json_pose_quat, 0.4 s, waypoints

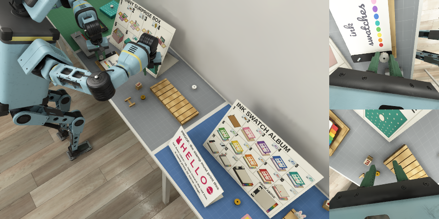R 501 -470 112, 0 0 -100, 87 -50 0, 46. L 372 -158 49, 0 1 -100, -93 38 0, 25. Base. Camera 7 -1226 1168, 33 42 -84, 79 -61 0
{"right": {"position": [0.501, -0.470, 0.112], "rotation": [0.001, -0.866, -0.499, 0.001], "gripper": 0.046}, "left": {"position": [0.372, -0.158, 0.049], "rotation": [0.002, -0.559, 0.829, 0.002], "gripper": 0.025}, "base": [0.000, 0.000, 0.000]}

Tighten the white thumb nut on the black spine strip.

{"right": {"position": [0.501, -0.470, 0.113], "rotation": [-0.003, -0.869, -0.494, 0.002]}, "left": {"position": [0.372, -0.157, 0.049], "rotation": [0.003, -0.160, 0.987, 0.001], "gripper": 0.023}}
